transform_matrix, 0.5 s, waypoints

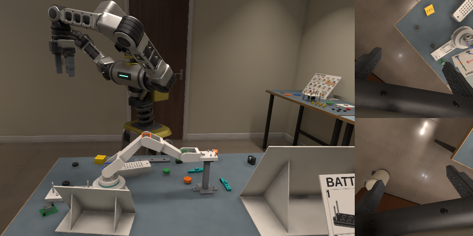R 292 -279 382, 0 0 -100, 0 100 0, 110. L 402 35 405, 0 0 -100, 0 100 0, 110. Base. Camera 767 1010 513, -69 -67 -28, -70 71 4
right matrix: -1.000 0.002 0.001 0.292 0.002 1.000 0.000 -0.279 -0.001 0.000 -1.000 0.382; gripper: 0.110
left matrix: -1.000 -0.002 0.001 0.402 -0.002 1.000 -0.001 0.035 -0.001 -0.001 -1.000 0.405; gripper: 0.110
base: 0.000 0.000 0.000

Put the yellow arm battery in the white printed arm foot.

right matrix: -1.000 0.002 0.001 0.292 0.002 1.000 0.001 -0.279 -0.001 0.001 -1.000 0.382
left matrix: -0.951 -0.298 0.082 0.379 -0.302 0.952 -0.051 0.060 -0.063 -0.073 -0.995 0.365; gripper: 0.070
